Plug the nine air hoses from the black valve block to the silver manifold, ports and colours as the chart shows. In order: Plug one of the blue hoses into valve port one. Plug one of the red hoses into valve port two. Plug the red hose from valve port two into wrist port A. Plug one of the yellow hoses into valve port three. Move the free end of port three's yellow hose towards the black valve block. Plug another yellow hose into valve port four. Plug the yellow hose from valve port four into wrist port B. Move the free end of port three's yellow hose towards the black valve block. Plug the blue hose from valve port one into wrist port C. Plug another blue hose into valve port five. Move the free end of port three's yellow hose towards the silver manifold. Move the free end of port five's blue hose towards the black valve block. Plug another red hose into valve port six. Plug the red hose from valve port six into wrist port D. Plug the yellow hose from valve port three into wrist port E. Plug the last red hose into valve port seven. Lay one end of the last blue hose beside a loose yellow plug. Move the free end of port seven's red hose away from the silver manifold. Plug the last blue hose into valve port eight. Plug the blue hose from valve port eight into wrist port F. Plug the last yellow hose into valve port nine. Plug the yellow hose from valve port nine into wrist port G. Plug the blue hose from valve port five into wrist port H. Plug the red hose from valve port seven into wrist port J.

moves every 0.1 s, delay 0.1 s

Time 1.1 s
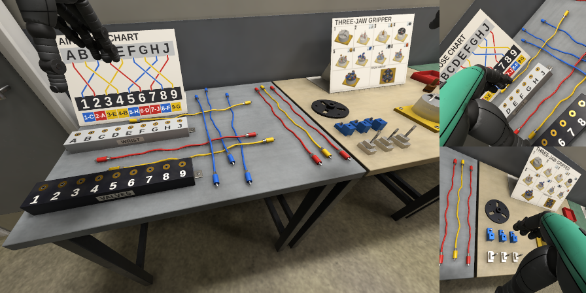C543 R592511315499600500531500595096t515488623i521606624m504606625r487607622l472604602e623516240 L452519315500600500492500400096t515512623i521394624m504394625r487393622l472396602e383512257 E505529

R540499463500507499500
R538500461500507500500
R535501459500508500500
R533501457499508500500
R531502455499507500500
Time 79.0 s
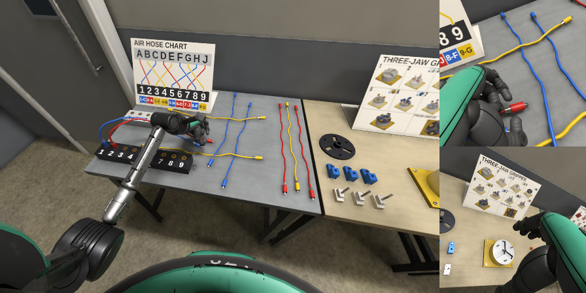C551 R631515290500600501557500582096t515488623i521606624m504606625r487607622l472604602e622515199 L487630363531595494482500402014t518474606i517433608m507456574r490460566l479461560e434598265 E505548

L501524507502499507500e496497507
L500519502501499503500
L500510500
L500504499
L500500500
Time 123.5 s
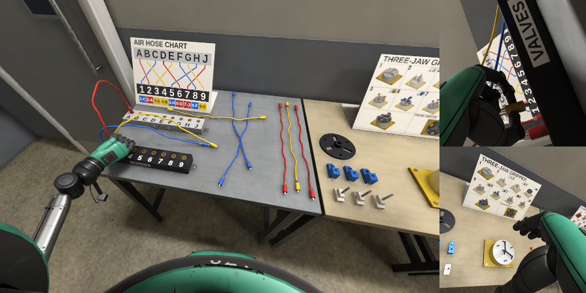C551 R631515289500600501557500582096t515488623i521606624m504606625r487607622l472604602e622515199 L407618352465527590408509461002t518466606i522443608m506455563r489456556l478458551e415596219 E505548

hold
hold
hold
hold
L499503499505500497500
L499506499508500494500
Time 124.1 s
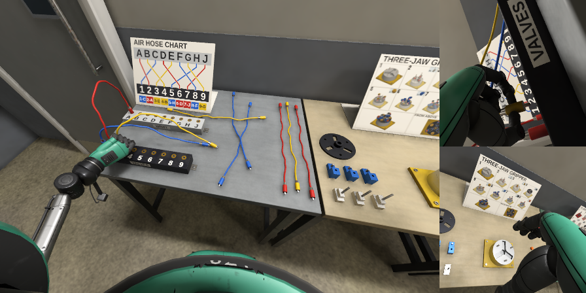C551 R631514289500600501557500582096t515488623i521606624m504606625r487607622l472604602e622515199 L407619352465524591408513462002t518466606i522443608m506455563r489456556l478458551e418597219 E505548

L500507499507500494500t503489494i499512492
L500506500t503490495i499511493
L500506500
L500506500i497511493
Li501510495
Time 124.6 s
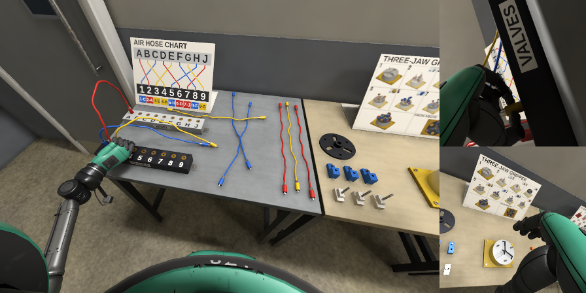C551 R631515289500600501557500582096t515488623i521606624m504606625r487607622l472604602e622515200 L407621352466521592409518462002t518466606i518443607m506455563r489456556l478458551e425600221 E505548

Lt504487493i503512493
Lt504485492i503514492
Lt504483490i504516490
Lt504481489i504517488
Lt504479487i504519486
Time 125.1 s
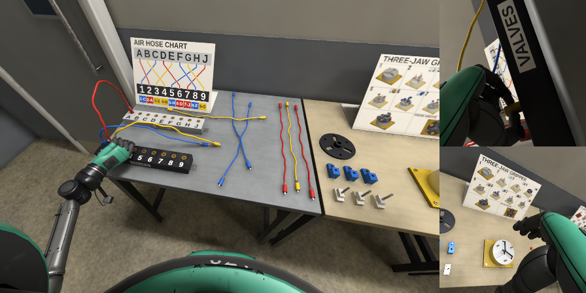C551 R631515289500600501557500582096t515488623i521606624m504606625r487607622l472604602e622515200 L406622352466521592409517462002t518466606i519443607m506455563r489456556l478458551e425600222 E505548

Lt505478486i505520486
hold
hold
hold
hold
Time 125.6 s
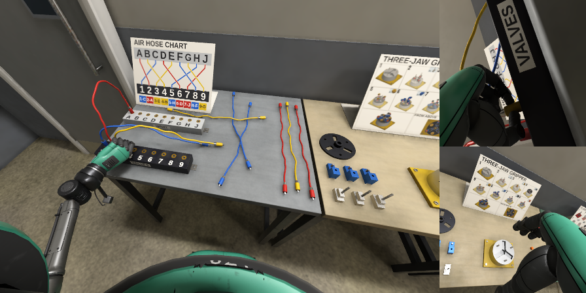C551 R631514289500600501557500582096t515488623i521606624m504606625r487607622l472604602e622515200 L406622352466521592409517462002t519466606i519443607m506455563r489456556l478458551e425600222 E505548

hold
hold
L501505501
L501508501
L500510501
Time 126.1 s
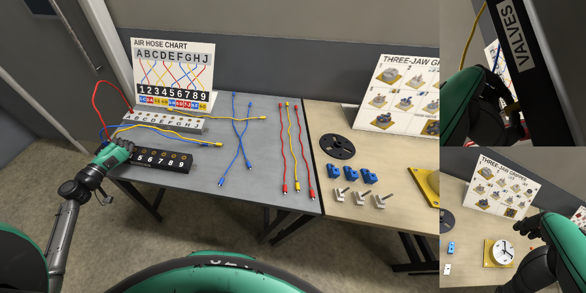C551 R631515289500600501557500582096t515488623i521606624m504606625r487607622l472604602e622515200 L406622352466521592409517463002t518466606i519443607m506455563r489456556l478458551e425600222 E505548

L500512501
L499512501
L498513501t503479487
L498513501
L497513501
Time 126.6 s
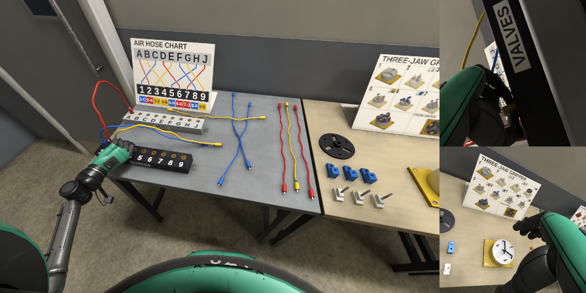C551 R631515289499600501557500582096t515488623i521606624m504606625r487607622l472604602e622515200 L406623353467521592409518463001t516465605i518442608m506455563r489456556l478458551e425601224 E505548

L497512500
L497511499
hold
hold
hold
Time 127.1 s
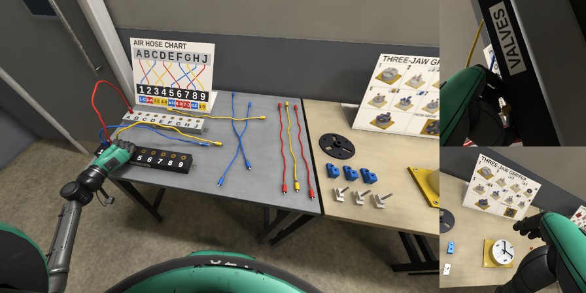C551 R631515289499600501557500582096t515488623i521606624m504606625r487607622l472604602e622515200 L406624353467521592409518463001t515465605i518442608m506455563r489456556l478458551e426601223 E505548

L496508499
hold
hold
L499504499
L501500500
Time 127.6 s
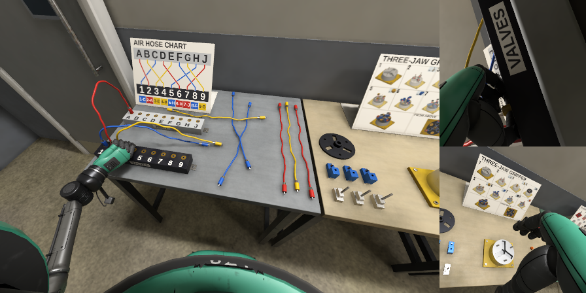C551 R631515289499600501557500582096t515488623i521606624m504606625r487607622l472604602e621515200 L406624352466521592409518463001t515465605i518442608m506455563r489456556l478458551e426601223 E505548

L501498500
L500497500
L500497500
hold
hold
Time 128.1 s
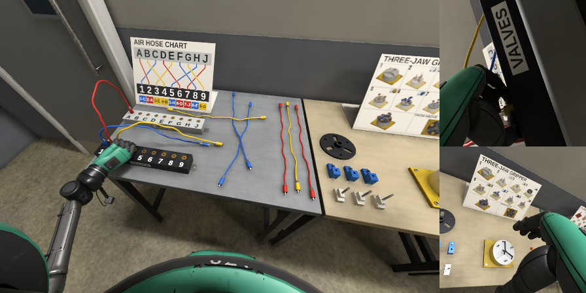C551 R631514289500600501557500582096t515488623i521606624m504606625r487607622l472604602e622515199 L407623352466522592409517462001t517465606i518442608m506455563r489456556l478458551e426601222 E505548

hold
L501499500t502483491i503517490
L501500500t500494497i501506497
L501501500t500501500i499500500
L500501500i499499500
Lt501502500i500499500
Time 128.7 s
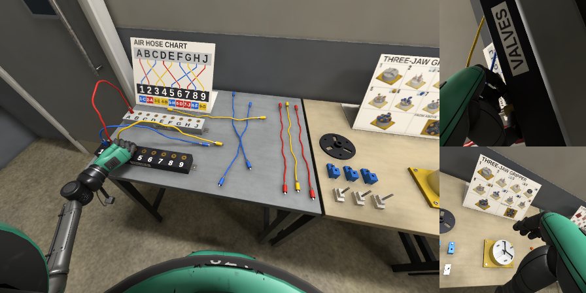C551 R631515289500600501557500582096t515488623i521606624m504606625r487607622l472604602e622515200 L407624352466521592409518462003t516466606i518441608m506455563r489456556l478458551e426601222 E505548

L500500499t501503500i500498499
L503498492t501506500i500494499m500501502r500501501l500501501
L505495485t501508500i499491499m500501506r500501502e501496483
L507491482t500504500i499494500m500502507r500502504l501502505e500494480
L506487484t500501500m500501507r500502507l501501504e499494481
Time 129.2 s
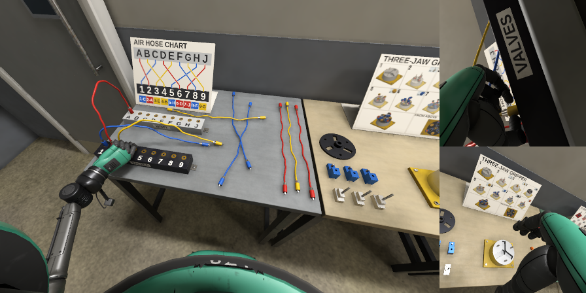C551 R631515289500600501557500582096t515488623i521606624m504606625r487607622l472604602e622515199 L408622348466522592409518462014t517474606i518434607m506456566r490457557l478459552e427600217 E505548

L506485486m500500506l501502504e499494483
L505484488r500499503l501501503e497494484
L505483489r500500502e496493484
L505483490499500500500r500500502l500500502
L509486495495499499500m500500501
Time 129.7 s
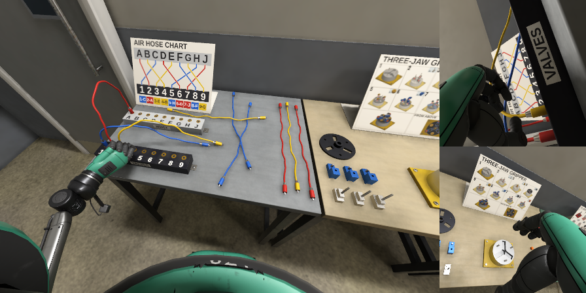C551 R631515289500600501557500582096t515488623i521606624m504606625r487607622l472604602e622515199 L411614341466522591409517462014t517474606i517432608m506457574r490459565l479461558e424596209 E505548

L514491500490498497500r500501501l500500501e463481493
L518492503488497496500l501499501e461481500
L520491504487497495500
L524489506484495493500
L528488507479493491500
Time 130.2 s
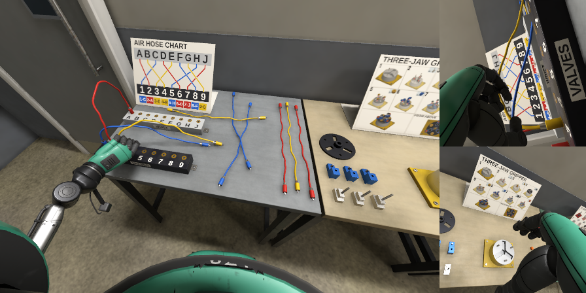C551 R631515289500600501557500582096t515488623i521606624m504606625r487607622l472604602e622515199 L421610342465543583412515455014t517473606i517432608m506457574r490460566l479461559e417593209 E505548

L532488508476491489500e539527536
L534489508475490488500e516517543
L535491509476490488500e505511547
L535494509476490487500e504507551
L537496509477489485500e505504552
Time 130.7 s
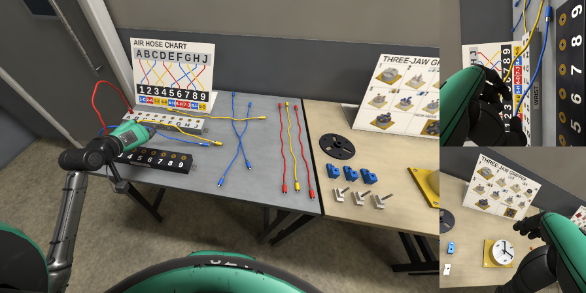C551 R631515289500600501557500582096t515488623i521606624m504606625r487607622l472604602e622515199 L438606346466578553423510436014t517473606i517432608m506457574r490460566l479461559e428602231 E505548

L539498509478489484500e506501550
L541499509479489484500e508498547
L541499509480489483500e510496543
L541499509481489481500e509494538
L541500509483489480500e506493534
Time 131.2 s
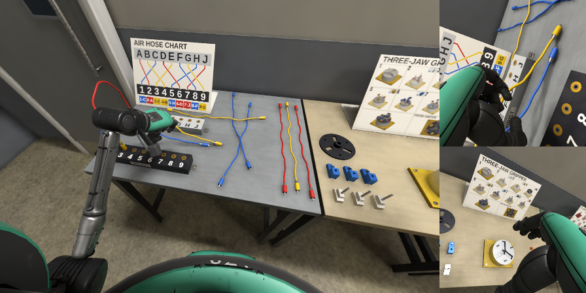C551 R631515290500600501557500582096t515488623i521606624m504606625r487607622l472604602e622515199 L458607349485598515440503420014t517473606i517432608m506457574r490460566l479461559e431601254 E505548

L542499509484488480500e503492529
L543500509485487480500e506493524
L544503509487486479500e505494517
L545508509489486478500e502495511
L542518509491485478500e501500501
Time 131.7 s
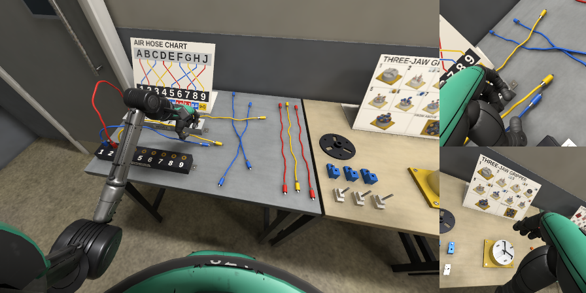C551 R631515290500600501557500582096t515488623i521606624m504606625r487607622l472604602e622515199 L482608353519598491460500408014t517473606i517432608m506457574r490460566l479461559e433598265 E505548

L538529508493484478500e502504492
L531537506495486483500e502506488
L523538504498490489500e497503491
L513526502e496501495
L504512501
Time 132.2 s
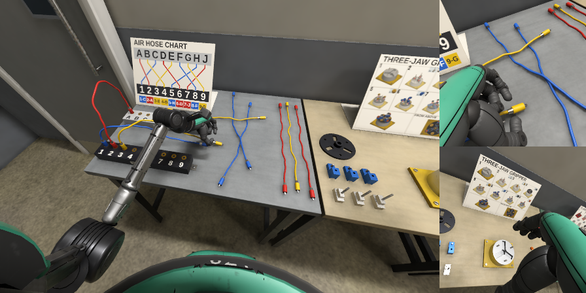C551 R631515289500600501557500582096t515488623i521606624m504606625r487607622l472604602e622515199 L496623355544589489478499402014t517473606i517432608m506457574r490460566l479461559e433599263 E505548

hold
hold
hold
L501506504501497506500
L502512509502494511500
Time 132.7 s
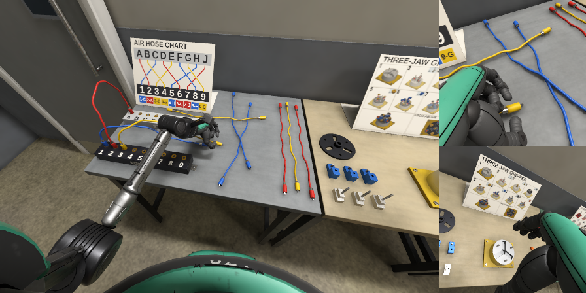C551 R631515289500600501557500582096t515488623i521606624m504606625r487607622l472604602e622515199 L497624356544589491479500402014t517473606i517432608m506457574r490460566l479461559e434599263 E505548

L503515511502493515500e507496512
L503516511502493515500e503494515
L502517510502493514500e504494513
L502519508502494511500e504495511
L501518505e498496508
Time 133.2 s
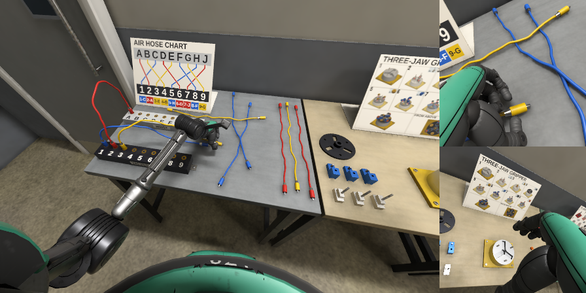C551 R631515290500600501557500582096t515488623i521606624m504606625r487607622l472604602e622515199 L497634361521598498492499400014t517473606i517432608m506457574r490460566l479461559e437596269 E505548

L499517502e496498504
L499510501e498500501
hold
hold
hold
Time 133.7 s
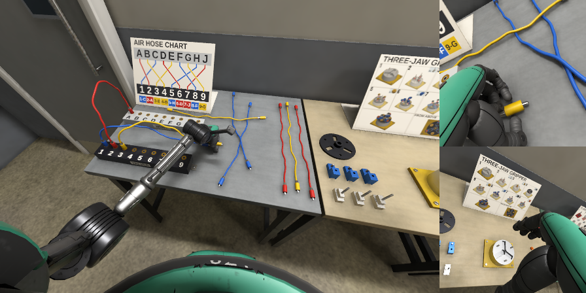C551 R631515289500600501557500582096t515488623i521606624m504606625r487607622l472604602e622515199 L497638362519598498492500400014t517473606i517432608m506457574r490460566l479461559e436596270 E505548

hold
hold
Lt500495500i500505500
hold
Li500505500
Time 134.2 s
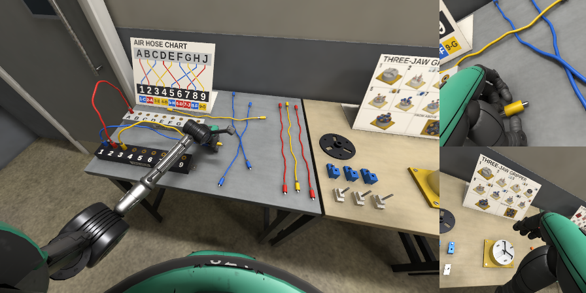C551 R631515289500600501557500582096t515488623i521606624m504606625r487607622l472604602e622515199 L497638362519598498492500400009t517470606i518436608m506457574r490460566l479461559e436596270 E505548

Li501505500
Li500505500
Lt501499500i501505500
Lt500497500i500505500
Lt501497499i501504498
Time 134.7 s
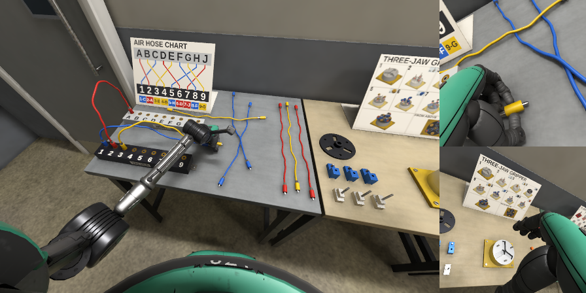C551 R631515289500600501557500582096t515488623i521606624m504606625r487607622l472604602e622515199 L497638362519598498492500400004t517468607i518442609m506457574r490460566l479461559e436596270 E505548

Lt501488494i502511493m500500497r500500498l500500498
Lt502480488i504518486r500500497
L500492495500501498500t503479487i505520486m500500497l500500497
L499479487500503494500t503478487i505521486m500500497r500500497
L498475478499505490500t503479488m500500497r500500497l501499498
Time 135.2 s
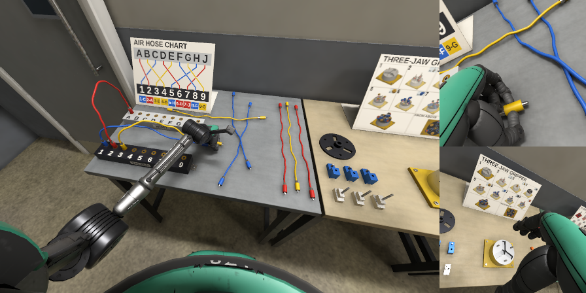C551 R631515289499600501557500582096t515488623i521606624m504606625r487607622l472604602e622515199 L497635360522597498491500400001t518465605i519443607m506457571r490460563l479461556e434596268 E505548

L498484469498508486500m500500497l501499498
L497497463497510485500m500500497r500500497l501499498
L497505461497512486500
L498512469497510489500t503479487m500500497r500499497l500500498
L499518482498506494500
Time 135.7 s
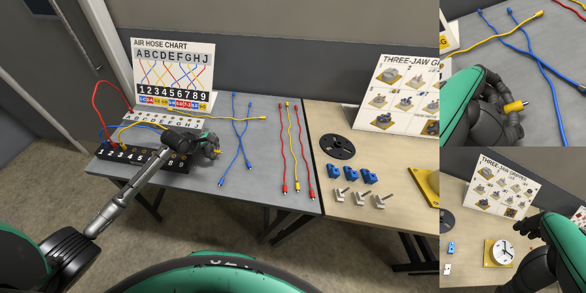C551 R631515289499600501557500582096t515488623i521606624m504606625r487607622l472604602e622515200 L497633342543590489474500403001t518465606i518443607m506457566r490460558l479459553e422598256 E505548

L500518493m500500497r500499498l500500498
L501510498500501499500
hold
Lm500498499r500499499l500499499
hold
Lt502484491i504517490m500499500
Lt500494497i501506497m500501500
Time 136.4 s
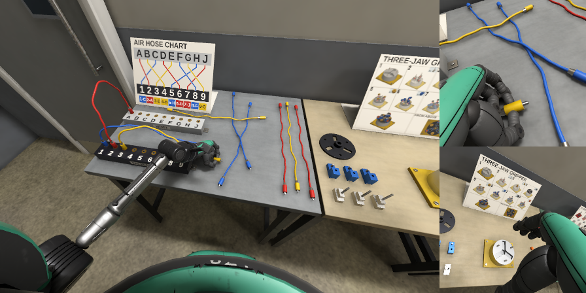C551 R631515289500600501557500582096t515488623i521606624m504606625r487607622l472604602e622515199 L497637341544589488473500404001t518465606i518443608m506455563r490458556l478459551e421598254 E505548

Lt500501500i500501500r500501501l500501501
Lt500501500i500499500m500501500
Lt500502500i500499499
Lt500503501i500499499
Lt500506501i499494499m500501502r500500501l501500501
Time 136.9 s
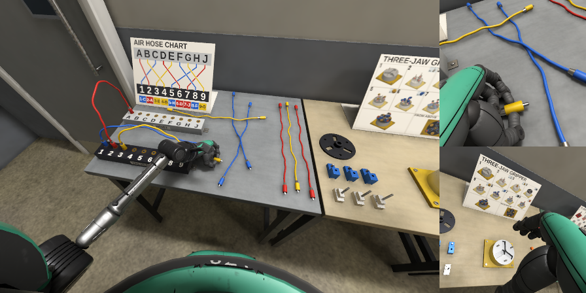C551 R631515289500600501557500582096t515488623i521606624m504606625r487607622l472604602e622515199 L497637341544589488473500404004t517468606i518440608m506456563r490459557l478459552e421598254 E505548

Lt500508500i499492499m500500506r500500503
Lt500505500i499494500m500499507r500501503l501501505
Lt500501499m500500506r499499505
Lm500500505r500500505l500501503
Lm500500504r500500504l500500502
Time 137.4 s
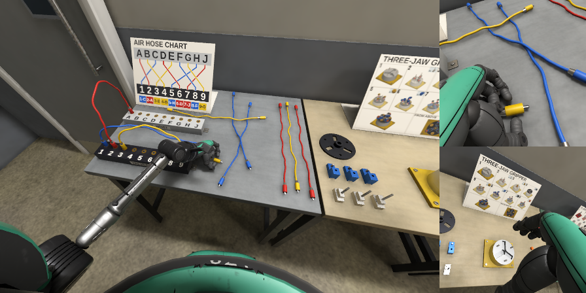C551 R631515289500600501557500582096t515488623i521606624m504606625r487607622l472604602e622515199 L497637341544589488473500404015t517474606i517433608m506456570r490459562l479460556e421598254 E505548

Lt500499500r500501503l500500502
hold
L500499500r500500501l500500502
L500494500
L499487500
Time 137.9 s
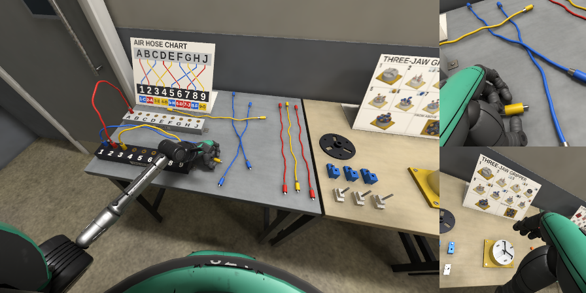C551 R631515289500600501557500582096t515488623i521606624m504606625r487607622l472604602e622515199 L497636341544589488473500404014t517473606i517433608m506456574r490460566l478461559e421598254 E505548

L499477500
L500469500
L500460500m500500501
L501454501
L510452505
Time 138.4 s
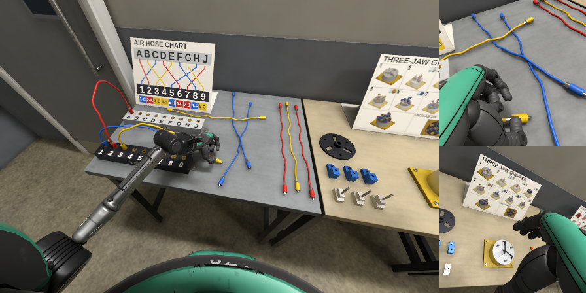C551 R631515289500600501557500582096t515488623i521606624m504606625r487607622l472604602e622515199 L497620341544589488473500404014t517473606i517433608m506456574r490460566l478461560e420596257 E505548

L520454510
L529457514
L533460517
L537465519
L539468521e532483537
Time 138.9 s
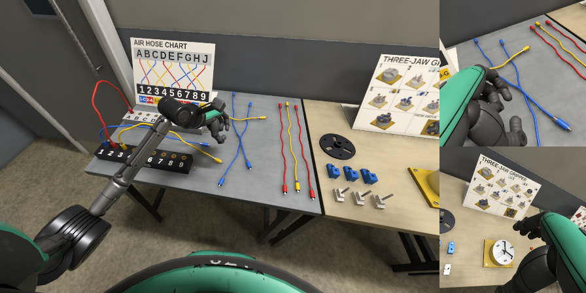C551 R631515289500600501557500582096t515488623i521606624m504606625r487607622l472604602e622515199 L509601347544589488473500404013t517473606i517433608m506456574r490460566l478461560e431593274 E505548

L541471521e524475540
L539474519e515469540
L525484513e506477526
hold
hold
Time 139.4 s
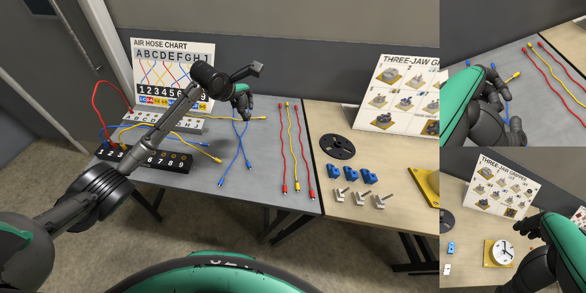C551 R631515289500600501557500582096t515488623i521606624m504606625r487607622l472604602e622515199 L526589356543589488473500404013t517473606i517433608m506456574r490460566l478461560e439582288 E505548

hold
hold
B500497501
B500489502
B501478504
